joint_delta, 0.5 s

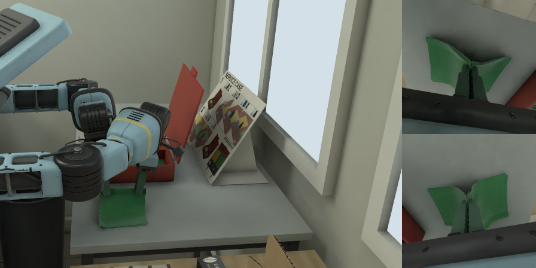R joints 123 7 -84 66 -84 101 59, 559 -16 904, -16 -1 -99, 2 -100 0, 3. L joints 123 11 -83 100 83 -97 90, 473 -16 905, 15 1 -99, -3 100 0, 3. Torso joints 334. Base. Camera 438 -1217 1533, 21 91 -36, 98 -20 7

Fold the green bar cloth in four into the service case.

R562496487480557520509497 L545498532480548471466498 T499 B500500500
